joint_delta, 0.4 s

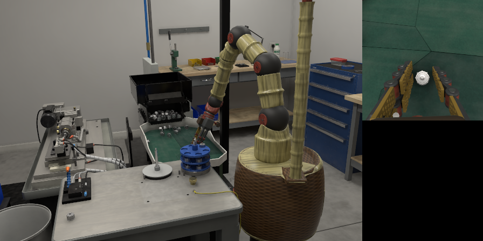R joints 58 14 37 104 55 38 -135, 406 -330 -25, 44 25 -86, 49 -87 0, 38. Torso joints 162. Base. Camera 275 1406 690, 11 -95 -31, -99 -10 -4

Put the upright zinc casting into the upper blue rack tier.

R452507454525376437652500 B500500500
